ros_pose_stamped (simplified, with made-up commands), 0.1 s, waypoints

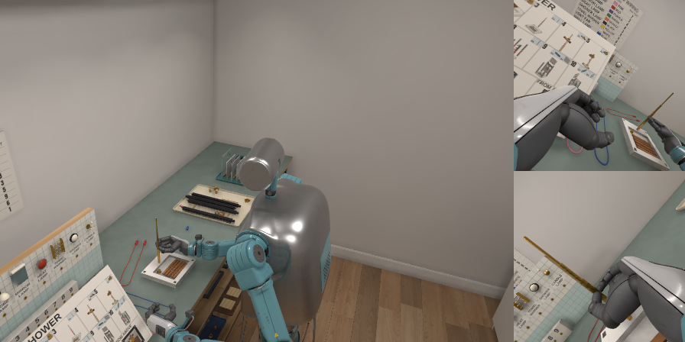R 551 42 104, 59 81 2, 81 -58 -5, 0, tips 19 37 106, 19 55 108, 6 44 63. L 348 303 111, 36 -89 -26, -93 -38 0, 31, tips 15 -23 125, 21 -70 125, 4 -70 125. Base. Camera -212 1084 1125, 28 -84 -46, -94 -34 6
right_pose: {position: {x: 0.5506, y: 0.0417, z: 0.1043}, orientation: {x: -0.629, y: -0.303, z: -0.630, w: 0.340}}
right_gripper: {position: 0.0000}
right_thumb: {thumb_x: 0.0189, thumb_y: 0.0366, thumb_z: 0.1063}
right_index: {index_x: 0.0189, index_y: 0.0546, index_z: 0.1080}
right_middle: {middle_x: 0.0064, middle_y: 0.0445, middle_z: 0.0633}
left_pose: {position: {x: 0.3475, y: 0.3028, z: 0.1111}, orientation: {x: 0.659, y: -0.442, z: 0.504, w: 0.340}}
left_gripper: {position: 0.0312}
left_thumb: {thumb_x: 0.0154, thumb_y: -0.0233, thumb_z: 0.1247}
left_index: {index_x: 0.0209, index_y: -0.0695, index_z: 0.1251}
left_middle: {middle_x: 0.0043, middle_y: -0.0696, middle_z: 0.1252}
base: {forward: 0.0000, left: 0.0000, turn_left: 0.000}

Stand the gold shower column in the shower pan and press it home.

right_pose: {position: {x: 0.5506, y: 0.0417, z: 0.0983}, orientation: {x: -0.632, y: -0.306, z: -0.627, w: 0.337}}
right_gripper: {position: 0.0009}
right_thumb: {thumb_x: 0.0191, thumb_y: 0.0455, thumb_z: 0.1022}
right_index: {index_x: 0.0206, index_y: 0.0448, index_z: 0.1019}
right_middle: {middle_x: 0.0064, middle_y: 0.0445, middle_z: 0.0632}
left_pose: {position: {x: 0.3486, y: 0.3024, z: 0.1115}, orientation: {x: 0.659, y: -0.444, z: 0.504, w: 0.338}}
left_gripper: {position: 0.0311}
left_thumb: {thumb_x: 0.0156, thumb_y: -0.0233, thumb_z: 0.1247}
left_index: {index_x: 0.0209, index_y: -0.0698, index_z: 0.1252}
left_middle: {middle_x: 0.0043, middle_y: -0.0693, middle_z: 0.1248}
base: {forward: 0.0005, left: 0.0001, turn_left: 0.000}
